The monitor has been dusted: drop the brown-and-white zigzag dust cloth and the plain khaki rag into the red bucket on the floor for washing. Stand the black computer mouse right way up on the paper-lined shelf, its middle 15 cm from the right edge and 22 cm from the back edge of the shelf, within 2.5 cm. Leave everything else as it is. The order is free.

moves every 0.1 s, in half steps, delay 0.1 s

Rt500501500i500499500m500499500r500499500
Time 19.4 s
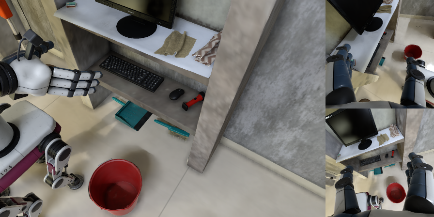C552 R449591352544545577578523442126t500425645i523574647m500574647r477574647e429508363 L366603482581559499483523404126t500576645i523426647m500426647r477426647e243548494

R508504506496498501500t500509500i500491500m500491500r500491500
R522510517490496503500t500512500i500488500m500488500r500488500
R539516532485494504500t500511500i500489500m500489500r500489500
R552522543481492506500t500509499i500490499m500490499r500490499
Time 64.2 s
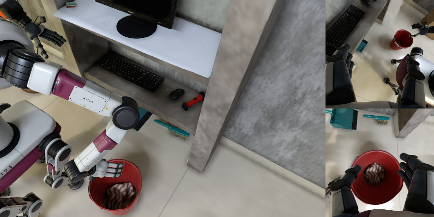C552 R448763372550575544583475450091t500445645i523553647m500554647r477553647e472668377 L369686487564572475482482403126t500576645i523426647m500426647r477426647e264610527

R533496611505522474500t500502500i500498500m500497500r500498500
R538496608502520479500t500507500i500496500m500497500r500496500
R545492605500518485500t500500499i500503500m500502500r500502500
R553488601500516492500t500499499
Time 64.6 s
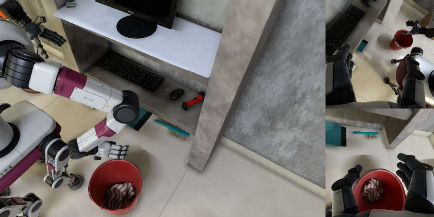C552 R456761394568564537569463438083t500449646i523549647m500549647r477549647e472668386 L369686487564572475482482403126t500576645i523426647m500426647r477426647e264610527

R560482597498514499500
R565478594497510505500i500501500
R568476590498508509500
R570474590498504509500
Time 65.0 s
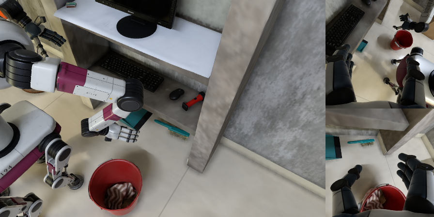C552 R469757415571564529563462432086t500448645i523551647m500551647r477551647e477656391 L369686487564572475482482403126t500576645i523426647m500426647r477426647e264610527

R571472587501502510500
R570470588505500509500
R571470586507500510500
R569470586509498510500
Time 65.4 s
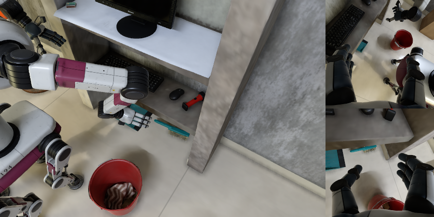C552 R486751436566569530564468430086t500447645i523551647m500551647r477551647e481644393 L369686487564572475482482403126t500576645i523426647m500426647r477426647e264610527

R569470586511496509500
R571472586511494509500
R573474585513494509500
R571482586513494509500
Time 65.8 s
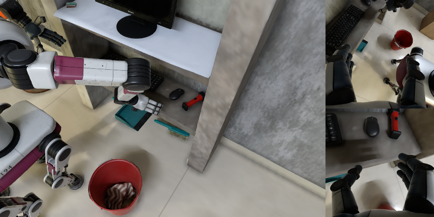C552 R499746452561570536568477430086t500447645i523551647m500551647r477551647e482637394 L369686487564572475482482403126t500576645i523426647m500426647r477426647e264610527

R572490581511494509500
R567500572508496506500
R560506564507496504500
R550514550
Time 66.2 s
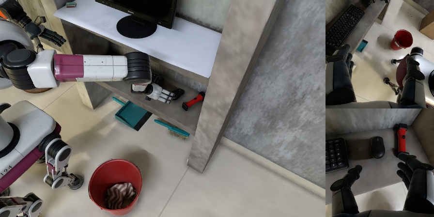C552 R513745469556570544571486431086t500447645i523551647m500551647r477551647e481637401 L369686487564572475482482403126t500576645i523426647m500426647r477426647e264610527

R543518540502498501500
R534518530
R525516520
R511510509
